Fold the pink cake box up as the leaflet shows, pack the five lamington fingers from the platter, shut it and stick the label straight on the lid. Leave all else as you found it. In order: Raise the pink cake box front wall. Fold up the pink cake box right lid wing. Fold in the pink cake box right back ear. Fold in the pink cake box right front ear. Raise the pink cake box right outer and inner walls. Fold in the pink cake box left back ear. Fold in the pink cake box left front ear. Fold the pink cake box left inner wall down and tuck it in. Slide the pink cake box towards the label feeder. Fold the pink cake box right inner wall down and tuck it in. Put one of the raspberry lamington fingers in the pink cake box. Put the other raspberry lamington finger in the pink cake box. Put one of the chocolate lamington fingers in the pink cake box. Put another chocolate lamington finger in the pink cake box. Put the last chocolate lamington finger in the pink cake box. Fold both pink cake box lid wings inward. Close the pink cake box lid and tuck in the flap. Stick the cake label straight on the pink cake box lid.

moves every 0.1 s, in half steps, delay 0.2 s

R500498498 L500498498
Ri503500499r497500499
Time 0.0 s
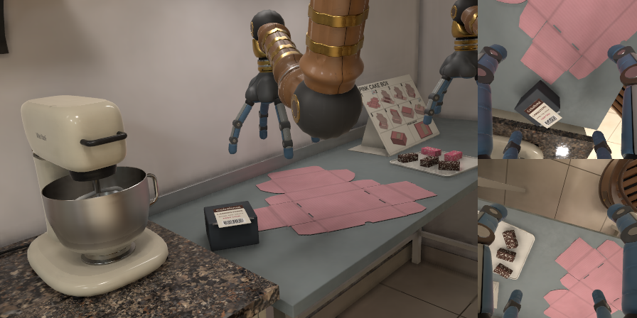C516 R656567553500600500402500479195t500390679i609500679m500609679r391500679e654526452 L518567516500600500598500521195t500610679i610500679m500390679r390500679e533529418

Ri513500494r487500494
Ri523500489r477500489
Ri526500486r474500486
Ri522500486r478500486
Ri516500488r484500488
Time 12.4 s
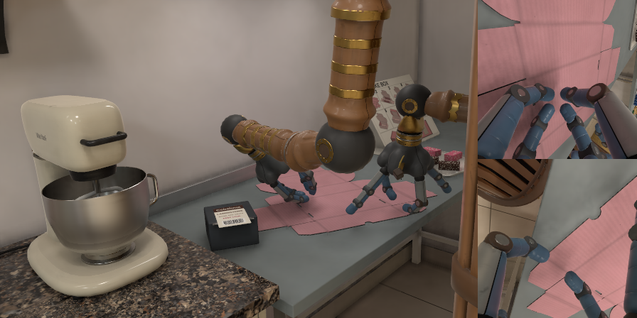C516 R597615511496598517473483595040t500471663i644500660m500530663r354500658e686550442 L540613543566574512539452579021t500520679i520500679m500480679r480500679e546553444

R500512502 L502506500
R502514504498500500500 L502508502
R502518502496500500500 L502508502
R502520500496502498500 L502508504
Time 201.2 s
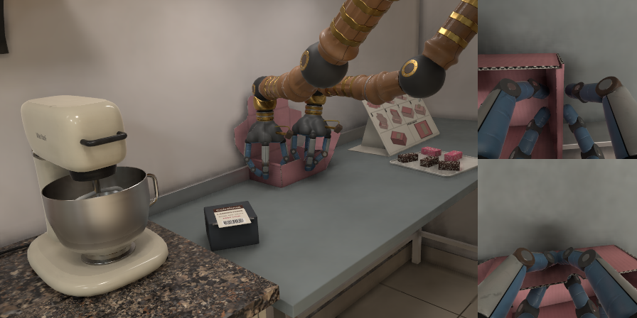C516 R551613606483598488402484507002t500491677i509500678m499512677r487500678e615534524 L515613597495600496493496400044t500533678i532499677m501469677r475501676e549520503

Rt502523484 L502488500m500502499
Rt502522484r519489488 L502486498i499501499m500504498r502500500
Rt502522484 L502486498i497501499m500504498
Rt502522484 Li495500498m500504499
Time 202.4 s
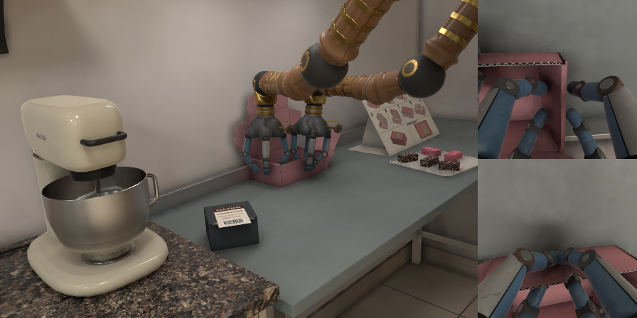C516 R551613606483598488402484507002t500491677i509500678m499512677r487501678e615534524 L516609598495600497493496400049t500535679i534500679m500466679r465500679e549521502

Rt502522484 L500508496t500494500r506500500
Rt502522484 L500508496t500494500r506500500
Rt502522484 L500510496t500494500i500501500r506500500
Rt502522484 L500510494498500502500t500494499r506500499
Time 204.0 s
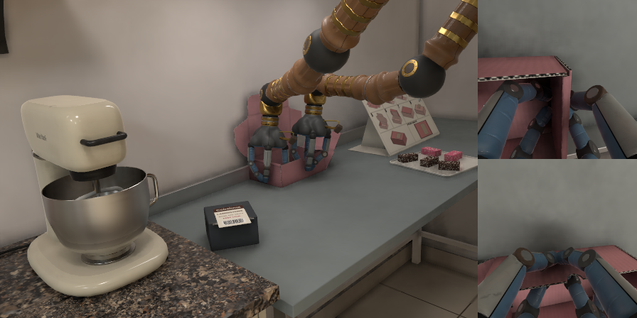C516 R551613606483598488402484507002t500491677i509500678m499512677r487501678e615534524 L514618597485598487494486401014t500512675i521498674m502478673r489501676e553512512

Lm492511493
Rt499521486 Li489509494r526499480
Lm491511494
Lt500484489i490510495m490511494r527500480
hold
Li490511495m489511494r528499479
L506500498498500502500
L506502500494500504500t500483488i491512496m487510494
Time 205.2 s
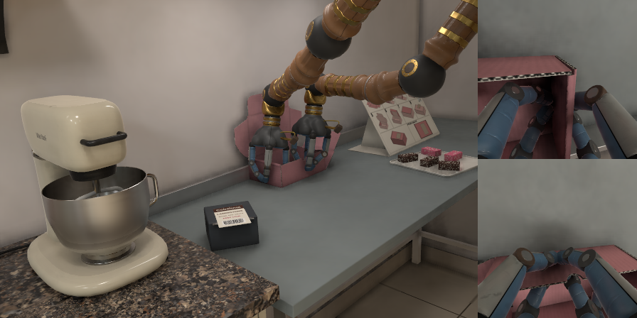C516 R551613606483598488402484507002t500491677i509500678m499512677r487500678e615534524 L514618597482597484495482402011t500513675i519497672m504482672r489503675e556505519

L507502492e511490509
Rt499521486m511483489r521489486
Rt499521486
Rt499521486
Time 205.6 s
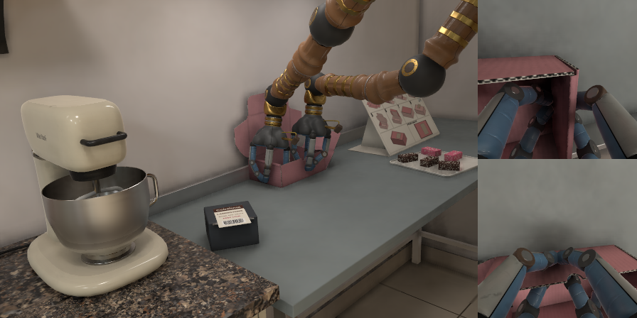C516 R551613606483598488402484507002t500490677i509500678m499512677r487501678e615534524 L514618597480596483495481402011t500513676i519496672m504482672r489503676e559498525

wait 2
Lt500486491i488505493m495511493r522497484
Lt500490494i494505497m495505497r517497489
Lt500492496i498505499m495502499r513497492
Lt500494497i500505501m495499501r510497494
Lt500496498i502506502m495497502r508497495
Lt500496498i504506502m495495502r507497496
Lt500497499i504505502r506497497
Rt499522485 L508500494t500498499m497498501r505497497
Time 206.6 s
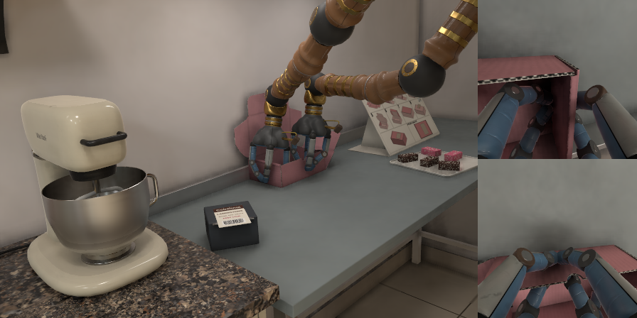C516 R551613606483598488402484507002t500490677i509500678m499512677r487500678e615534524 L514618597479596482495481402014t500514676i520497673m503480673r489503676e559497525

Lt500499499i501501500m500499500r504498498
L506494498502500498500t500499499i500500501m501500500r501499499e480540469
L506486498504500496500t500500499i500499500r500500499
L508478494507502492500t500500499i501500500m500499500r499499500
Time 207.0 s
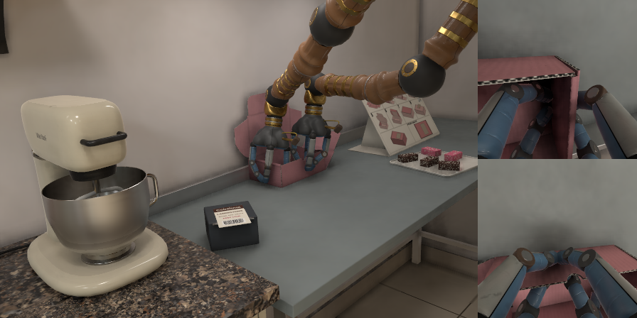C516 R551613606483598488402484507002t500490677i509500678m499512677r487500678e615534524 L514618597479596482495481402018t500515677i522499674m501477674r488503676e559497525

L506472494513500485500t500501499r499499499e474562438
L502472496515500481500t500501499i502501499m500498500r499499499
L500472498517500481500t500501499i502501500m500498500
L498474498517500481500t500497499i499501499m500501500r503499499
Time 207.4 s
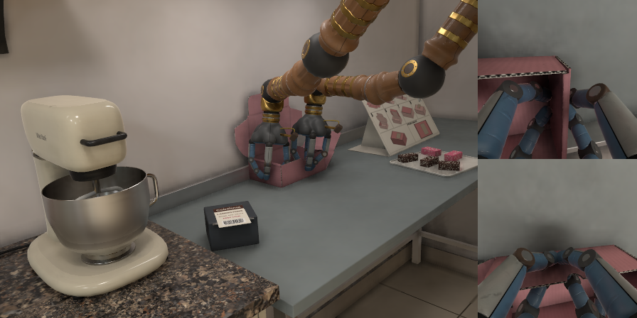C516 R551613606483598488402484507002t500490677i509500678m499512677r487500678e615534524 L515615597487599489494488401022t500518677i524498674m501476674r485503677e552515509

L496478498517500481500t500503502i509502505m498491505r497497502
L496484498513500485500t500501501i504502503m498495503r501497500
L500492498507500492500t500497498i499501500m498501500r505497497
L502498498504500496500i495501498r507498496
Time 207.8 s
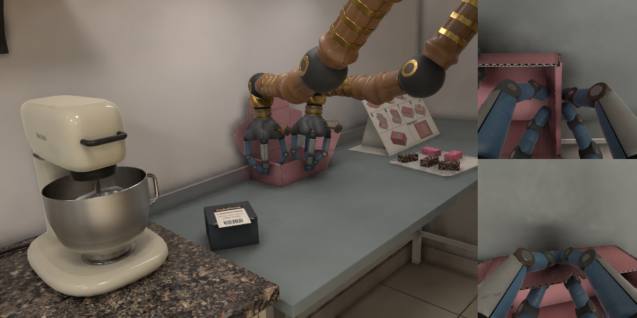C516 R551613606483598488402484507002t500490677i509500678m499512677r487500678e615534524 L515610598501600502493502400030t500521678i529499677m501471677r482503678e548522499

L502500498t500497499i497501499m500503499r506498497
L502502498t500498499m500502499
Rt499523484r521490487 L502502496i498501499m500503499r506499497
L504504496t500498498i496501498m499504498r507499496
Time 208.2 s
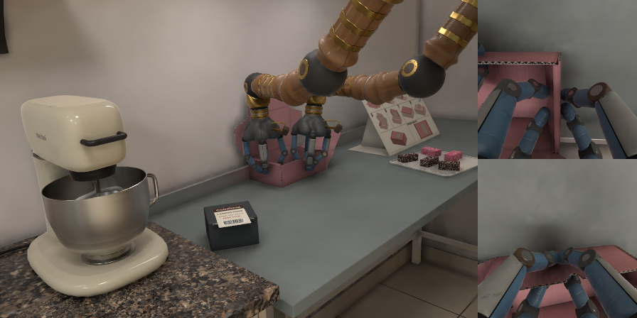C516 R551613606483598488402484507002t500490677i509500678m499512677r487500678e615534524 L515609598504600504493505400028t500519677i529499677m501471677r483502677e548524497

L504504498t500498499
hold
Li498500499
L504502498
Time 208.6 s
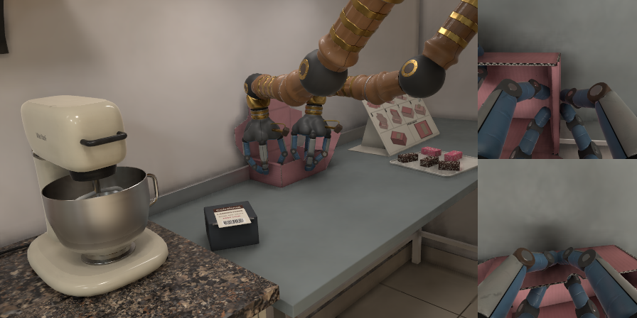C516 R551613606483598488402484507002t500491677i509500678m499512677r487501678e615534524 L515610597504600504493505400025t500518676i527499676m500473676r485502676e548524497

hold
Lr506500497
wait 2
Lt500497499i496500499m500505499r507499497
Lt500494496i490500496m500510495r512499493
Lt500493496m500511495r513499492
Lt500493496i491500496r514499492
Li495500498m499505498
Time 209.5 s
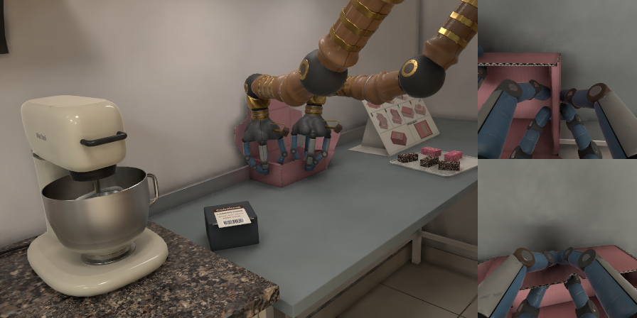C516 R551613606483598488402484507002t500491677i509500678m499512677r487501678e615534524 L515610597504600504493505400022t500517676i525499675m500475675r486502676e548524497

Li497501499
Lt500494497m499503499
Rt499523483
Rt499518488i469501476m508487493r516493491
R500500498t500506496i488500493m503495498r505497497
R500496498t500499500i501500500m500501500r499500500 Lt499494497i498502499m498503499r512500493
R500488498504502504500t500499500i501500500r499500500 Lt499494497
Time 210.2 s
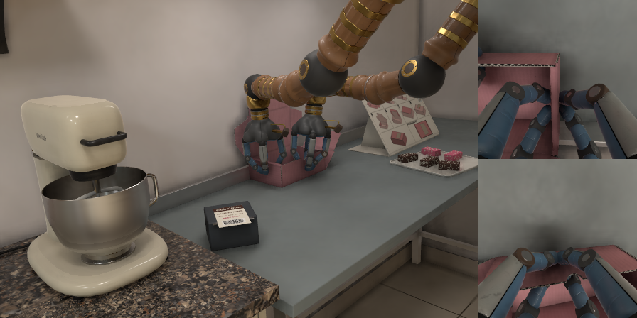C516 R552613606483598488402484507002t500490677i509500678m499512677r487501678e615534524 L515611597504600504493504400015t500515675i520499674m501480673r488502675e548524497

R502480498510502507500t500501499i499501499r501500499 Lt499494497
R502472498513502513500t500501499i499501499r501500499 Lt499494497
R504468496511502517500t500500498i500501498m501502499r499500499 Lt499495497i497502499r512500493
R504468496512500523500t500493499i509501499m501509500r492500500 Lt499495497
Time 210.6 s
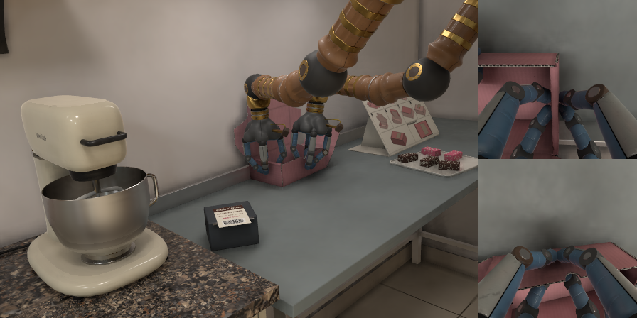C516 R552611606480598493402480507008t500487678i512499679m498514677r485501678e617536521 L515610597504600504493504400015t500514675i520499674m501480673r489502675e548524497

R502468496510498527500t500497500i506501499m502506501r496499500 Lt499494497
R502470494508498528500t500494501i509501500m501507502r495499501e539520477 Lt499496498i500503500m497500500r510500494
R501472492508500528500t500497501i501501501m501501502r501499501 L500498498500500500500t500499499i501503500m496498501r507500496
R499476486508500530500t500501500i499500500m500499500r501500500 L500498498
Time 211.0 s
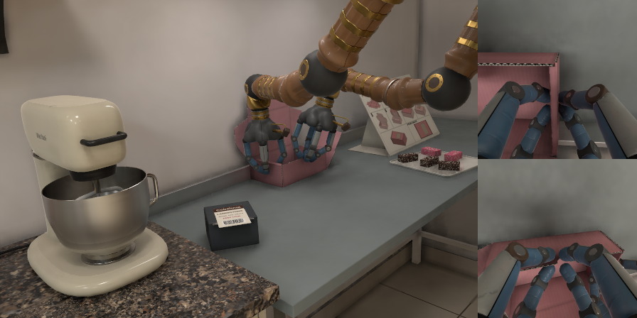C516 R551603605463593500407463505019t500482678i518500678m500520678r481500678e626542514 L515611597504600504493504400014t500514675i521499674m501480674r489502675e548524497

R495478480506500530500t500508496i489500495m500490494r510500494
R490480475506500530500t500515492i480500488m500480488r519500488e557522480 Li500502500m497500500
R490484473506500528500t500502501i498500501m500498501r502500501 Lt500497499i499502500m497502499
R490490475506500526500i504500505m500505505r495500505e574522499
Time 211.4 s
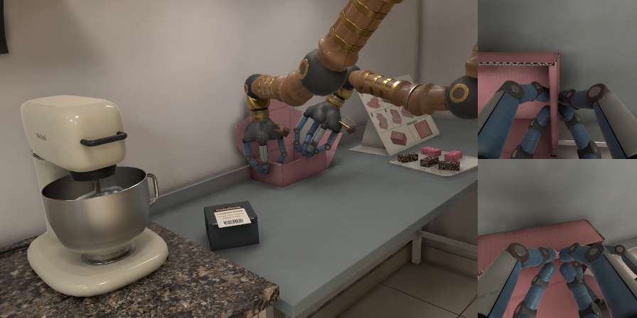C516 R549598602444583505417444503012t500485676i515500676m500516676r485500676e639547509 L515611597504600504493504400018t500515675i522499674m500478675r489503675e548524497

R488494477505500522500t500498504i504500505m500504505r496500505 Lm497503499r506497497
R489496479505498520500t500503501i499500502m500499502r501500502e540510493
R487498479505498522500i497500500m500496500r504500500e510502471 Lr507497496
R486500475506500524500t500501499i498500499r502500499e489494455 Lr508498496
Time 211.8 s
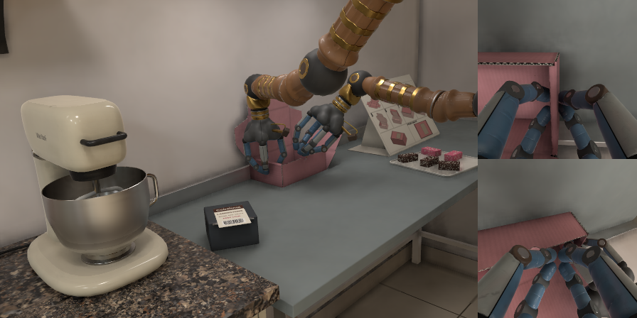C516 R546595598431572509428431500013t500485679i515500679m500517679r484500679e655552507 L515610597504600504493504400017t500514675i522499675m500478675r489502675e548523497

R486502471506500524500t500507496i489500494m500490494r510500494e474488442
R484504467506500526500t500502500i498500500m500498500r502500500e464482438
R480506467506500528500t500503501i497500501m500497501r503500501e462480444 Lm498502499r508498495
R476506471508500528500t500503501i497500501r503500501e463480458
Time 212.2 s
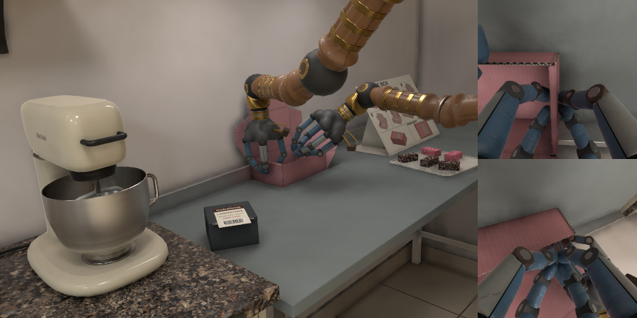C516 R542595593419558511442419496004t500489678i511500678m500512677r488500677e654551497 L515610597504600504493504400017t500514675i522499675m500478675r489502675e548524497

R469506480508502524500t500506500i494500500m500495500r506500500e460482474 Li499502500
R459504487503502516500t500505498i494500498m500494498r506500498e451482489
R455504489503500508500t500510494i486499492m500486492r514500492e454484501 Lr509498495
R457502493502500506500t500519489i474499484m500474484r526499484
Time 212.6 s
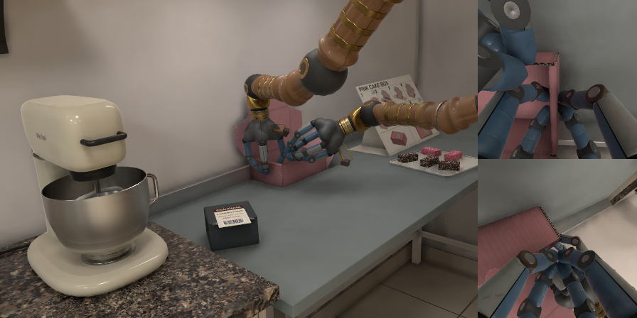C516 R535596588410541514458410492004t500489681i512501681m500513681r488500681e645547486 L515610597504600504493504400017t500514675i522499675m500478675r489502675e548523497

R470500496t500526483i464499474m500464474r534500475 Lt500496498i499503499m497504498r511499493
R480498495t500527483i463500473m500464474r534500474 Lt500495497i500504499m497506497r513498492
R486498495t500527482r534500474 Lt500493496i499505498m496507496r515498490
Li499505499m496507497
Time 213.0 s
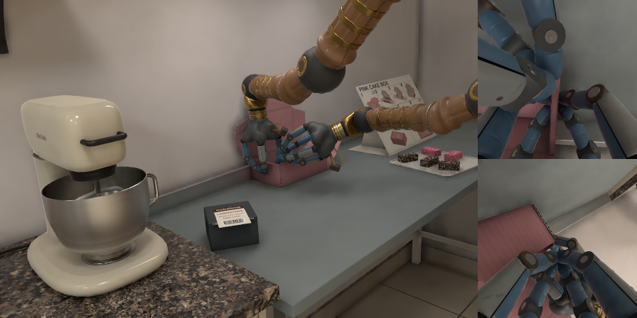C516 R529596587408537516461408492000t500490680i510500680m501510680r492500679e639544485 L514610597506600503494504400016t500514676i519497675m501478675r490502675e547522498

Li499506499
R496502502
R492506501 Lm495506497r515498490
R490508501
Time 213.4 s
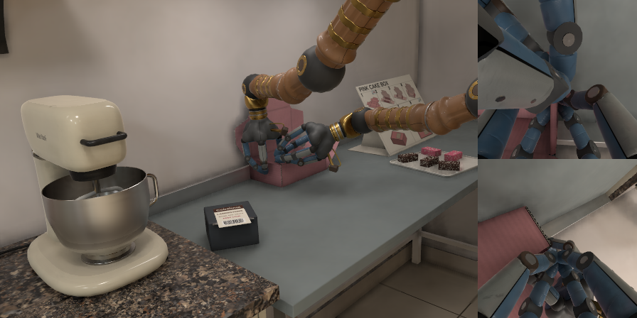C516 R527597586408537515461408492000t500491680i509500680m501510680r492501679e639544485 L514610598505600503494503400015t500514675i519497674m501479675r490502675e547522499

R494510502 Li500507499r516498489
R496510504
R498512504t500525483m499464473 Lr516497489
R498512504
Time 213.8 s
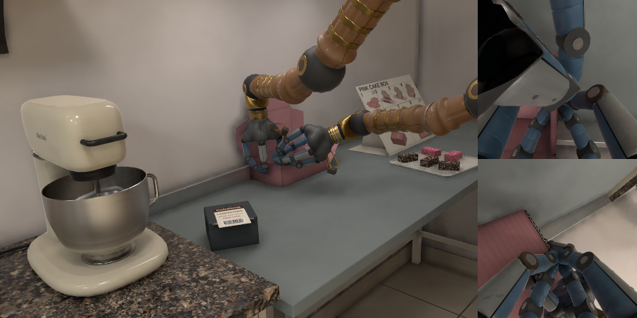C516 R526598585408537516462408491000t500492680i510501680m501511680r492502679e639544486 L514611597505600503494503400015t500514675i519497674m501479675r490502675e547522499

R498512504 Li500507500
R496512504
Li500508500m494506497r517497488
hold
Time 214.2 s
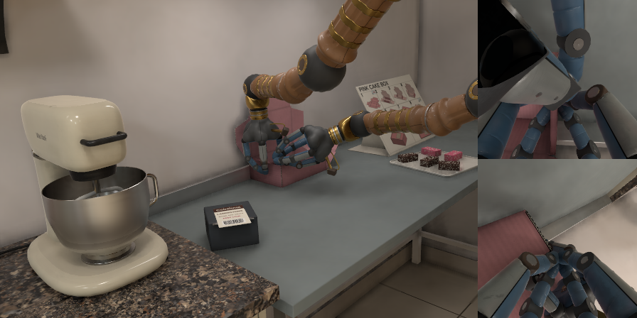C516 R526599585408537516462408491000t500493679i510502680m501512680r492503679e639544486 L514611597504600503495503400015t500513675i519497675m501478675r490502674e547521499

hold
R498504504 Li501508499
R500498506
R503498508 Lm494506497r517496488
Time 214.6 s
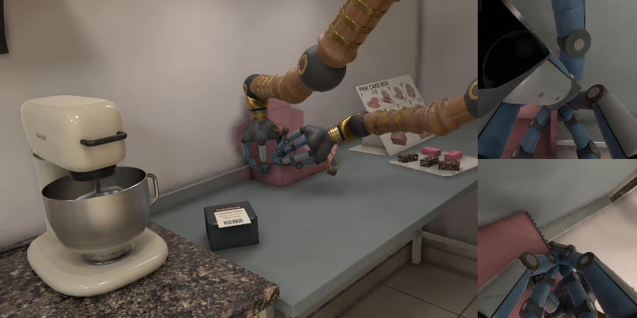C516 R526599585408537516461408491000t500493679i510502680m501512680r492503679e639544486 L514611597504600503495503400016t500513675i519497675m501478675r490502674e547522499

R503500510
R503506510
R503510510
R503514510 Li501509500
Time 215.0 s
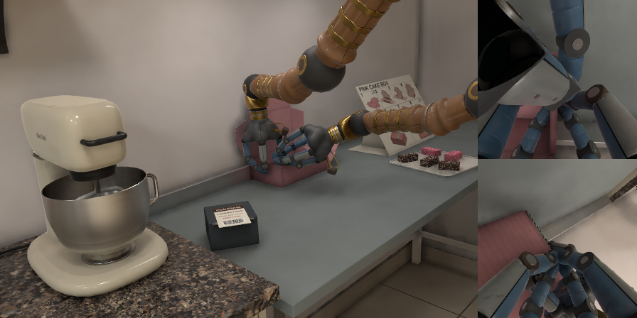C516 R526598586408537515461408491000t500492679i510501680m501512680r492502679e639544486 L514611598505600502495503400016t500513675i519497675m501478675r491502674e547522499

R503516508
Lm493506497
hold
hold
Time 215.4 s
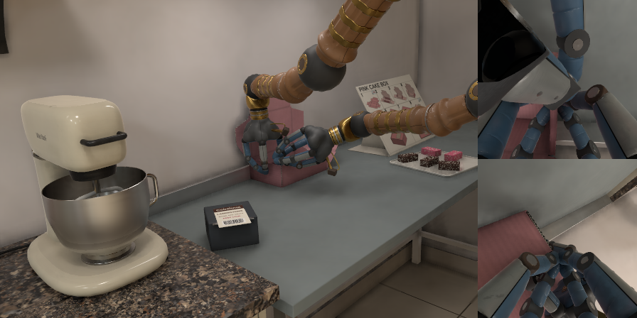C516 R526599586408537516462408491000t500494679i510502680m501512681r492503679e639544486 L514611597504600502495502400016t500513675i520496675m501478675r491502674e547521500

Lt500497499i504508501m494502499r512497493
Lt500499500i506507502m495500500r508497495
Lt500501500i507507502m495498501r505497497
Lt500501500i507507502m496497501r503497498
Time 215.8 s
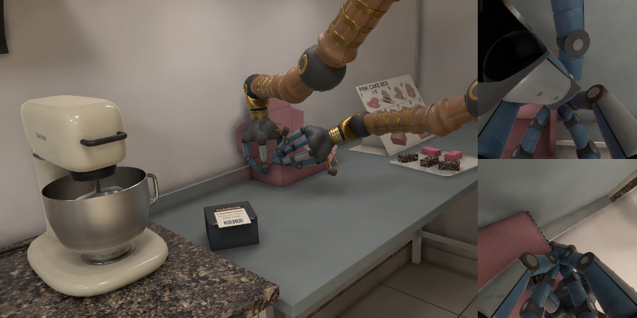C516 R526599586408537516462408491000t500494679i510502680m501512681r492503679e639544486 L514611597504600502495502400016t500513675i520496675m501477675r490502674e547521500

Lt500502501i508507502r502497499
Li505504501m500499500r499498501
Lm500499500r498498501
Lt500501501i505504502
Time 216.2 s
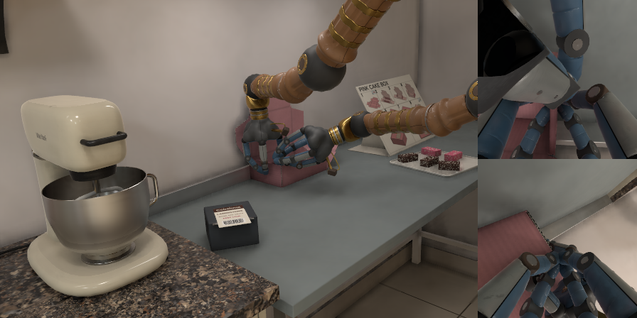C516 R526599586408537516462408491000t500494679i510502680m501512681r492503679e639544486 L514611597504600502495503400021t500515676i521496675m500474676r490502675e547521500

Lt500500501i505505502r500499500
Lr501499500
hold
Lm500501501
Lt500499500
Lr501499500
Li504506502
Li503506501m499501499
Lr502499500
R503514508 Li503506501
R504516506 Lm500501500
hold
